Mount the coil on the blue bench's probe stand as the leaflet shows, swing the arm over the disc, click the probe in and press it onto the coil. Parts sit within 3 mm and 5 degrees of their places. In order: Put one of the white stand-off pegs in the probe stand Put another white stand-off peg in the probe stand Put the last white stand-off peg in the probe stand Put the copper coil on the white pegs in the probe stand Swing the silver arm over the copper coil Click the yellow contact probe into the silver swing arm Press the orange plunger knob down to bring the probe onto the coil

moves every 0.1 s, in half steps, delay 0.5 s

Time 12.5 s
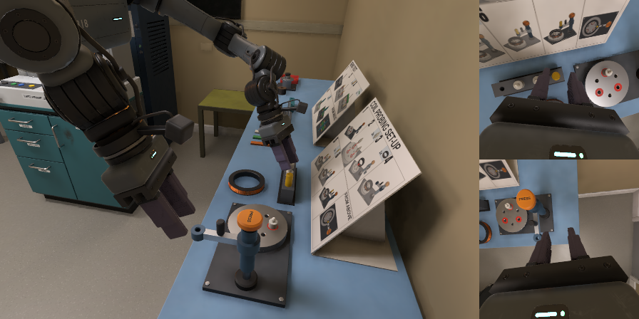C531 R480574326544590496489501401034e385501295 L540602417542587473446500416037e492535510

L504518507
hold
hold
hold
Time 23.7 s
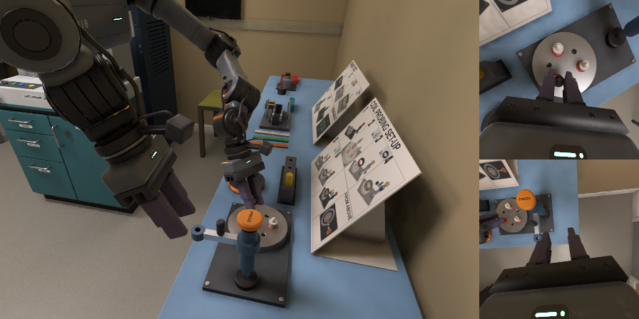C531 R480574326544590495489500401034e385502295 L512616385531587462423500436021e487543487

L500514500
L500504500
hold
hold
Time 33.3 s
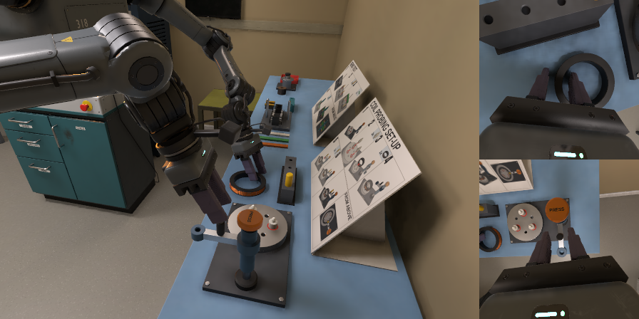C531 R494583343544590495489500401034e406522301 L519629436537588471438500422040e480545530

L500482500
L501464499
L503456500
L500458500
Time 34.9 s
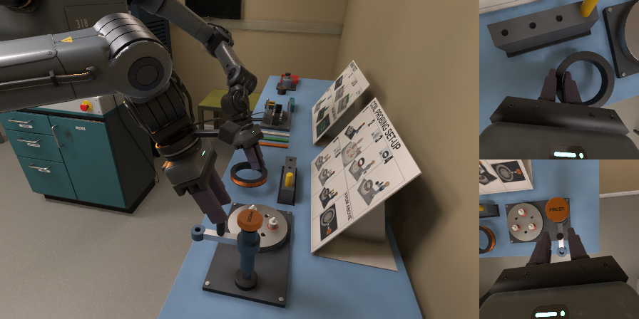C531 R494583343544590495489500401034e406522301 L519621436537588471438500422016e481542532

L509446422499508501500
L511464407499512501500
L511484398500516500500
L511494396499516499500
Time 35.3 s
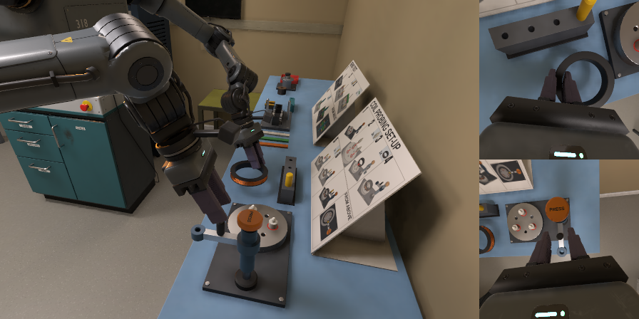C531 R494583343544590495489500401034e406522301 L519616433537588471438500422016e483541529

L512496394497516500500
L511498396497516500500
L512498400497516500500
L510506421499510501500
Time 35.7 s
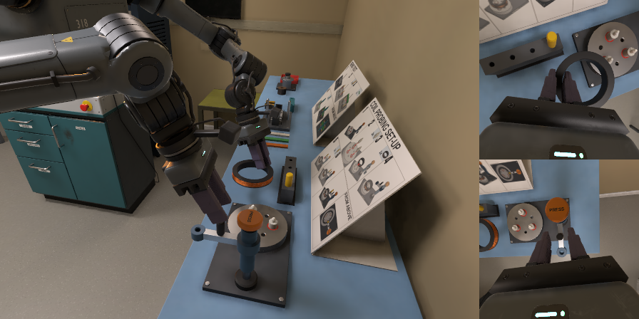C531 R494583343544590495489500401034e406522301 L521608414534588468431500428016e489540512

L505516448499506501500
L502514473
hold
L501500501
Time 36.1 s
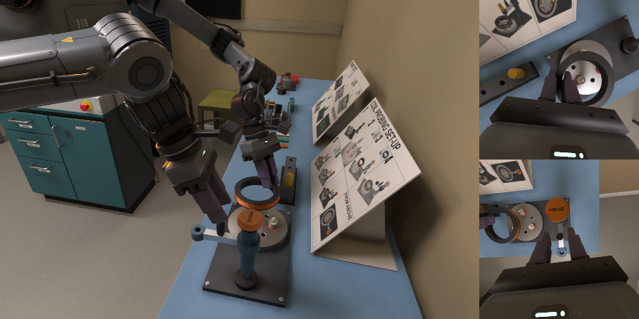C531 R494583343544590495489500401034e406522301 L524608391530588463423500437016e490538491

hold
hold
hold
R500512500 L500502503
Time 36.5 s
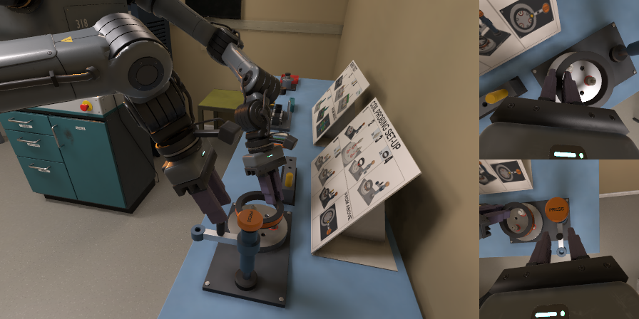C531 R494583343544590495489500401034e406522301 L525611383529588462421500439016e489537483

R500526500497502500500 L498506504
R500532500 L497514506
R501532501500500500500 L500520503
R500530500 L500522500
R499526499 L499520499
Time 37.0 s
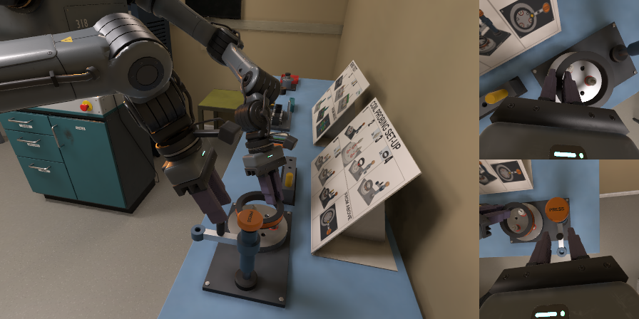C531 R494584343544590495489500401034e406522301 L525611384529588462421500439016e489538483

R499514499 L500512500
R500504500
hold
hold
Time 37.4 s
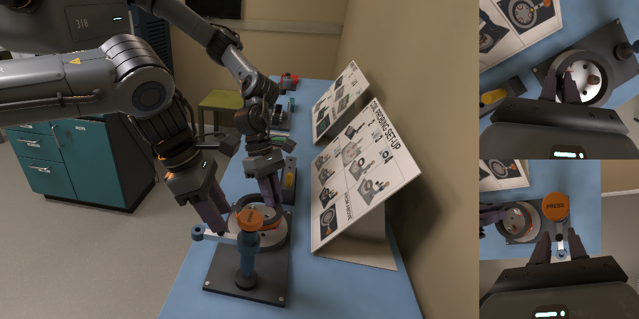C531 R494590343543590494488500401034e405525302 L525615384529588462421500439016e488539483

hold
hold
R503498500
hold
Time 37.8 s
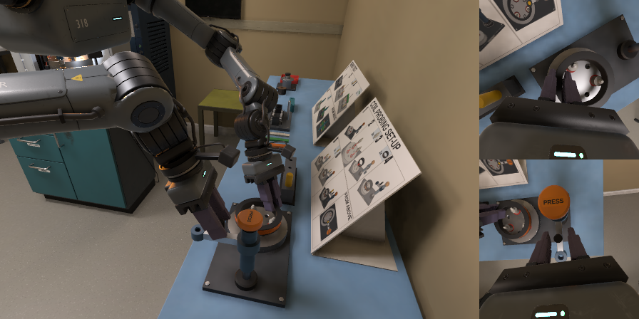C531 R494593343543590494488500401034e405526302 L525617384529588462421499439016e488540483

hold
hold
R500500500500500500479 L501500499501500499515
L501500499501500499514
hold
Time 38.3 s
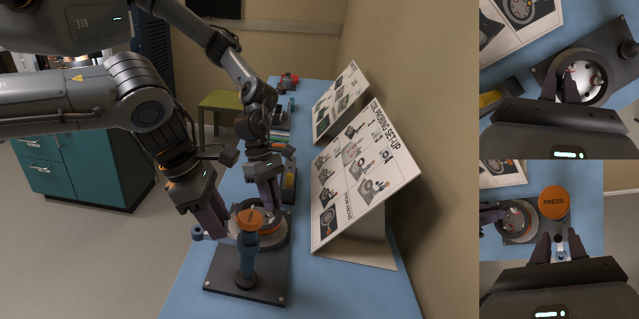C531 R494593343543590494488500401034e405526302 L525617384529588462421499439016e488540483

hold
hold
L497502500
hold
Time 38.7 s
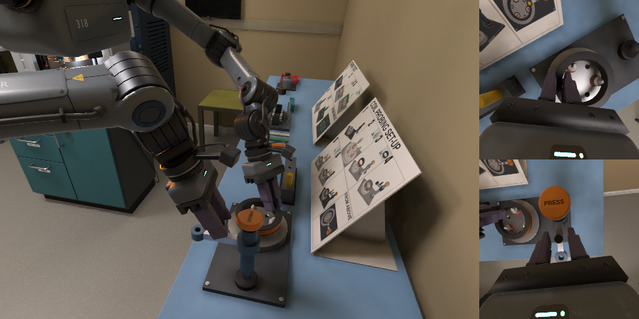C531 R494593343543590494488500401034e405526302 L525617384529588463421500439016e488539482

hold
L501486501
L501462501
R503500506500506500500 L512442516500496500506
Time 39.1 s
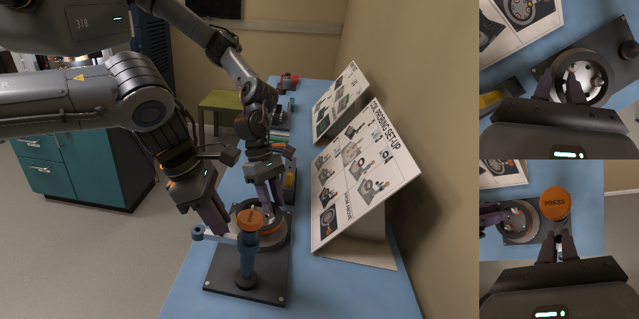C531 R494593343543590495488500401016e405526302 L525617384529588463421500439030e488540483

R507500519500514500500 L525434540497492500500
R515500530500520500500e549520519 L537444559499484499500
R523500539500526500500e570516524 L541468566497474497500
R530500535500530500500e581512530 L541488566497468497500
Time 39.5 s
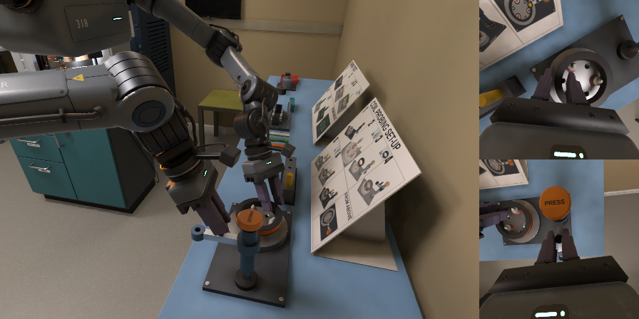C531 R494593343544590495488500401016e405526302 L525614385529588463421500439030e489538484

R538500531500530500497e584502533 L544500575497466497500
R542500524500530500500e586484532 L541508566497474497500
R543500517500530500500e584462527 L531518550499486499500
R539500509500526500500e572458523 L518518530
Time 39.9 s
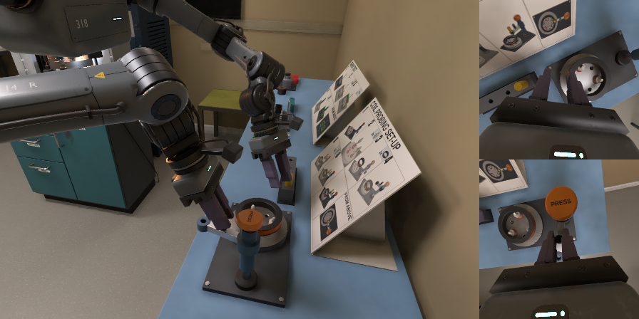C531 R497593348542590488474500404016e414529306 L532602396535587465429500429036e492536494

R532500502500518500500e549466517 L508512514
R527498499500512500500e532480513
R526498495e521486510 L500502500
R521498496500502500500e513490505
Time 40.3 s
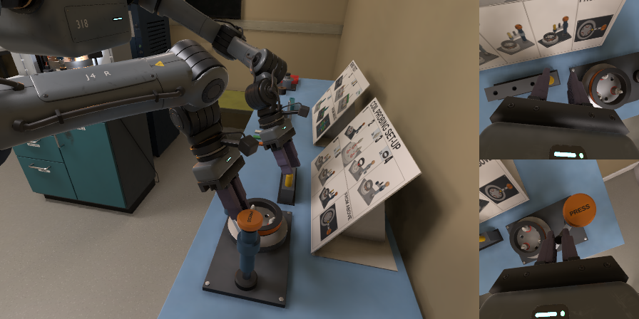C531 R505593353538590479452500412016e432526312 L540604410542586471444500417036e492537504

R517498498e507492502
Re504498502
R513496499499500496500
hold
